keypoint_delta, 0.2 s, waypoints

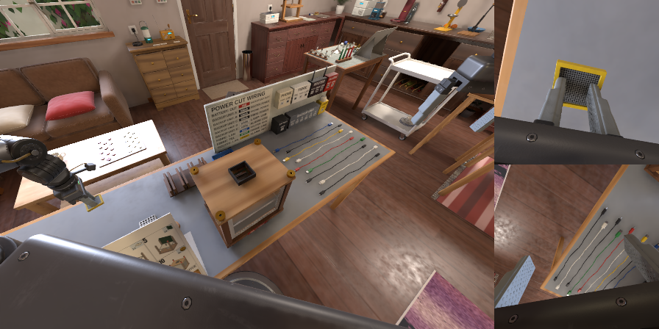R 450 221 309, 0 100 0, -98 0 21, 110. L -625 603 313, -1 100 -1, 69 0 -72, 27. Base. Head 12 50. Camera 1453, 0 77 64, 100 0 0

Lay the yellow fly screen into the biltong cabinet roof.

R500500500 L558473516503499492498500500 B500500500
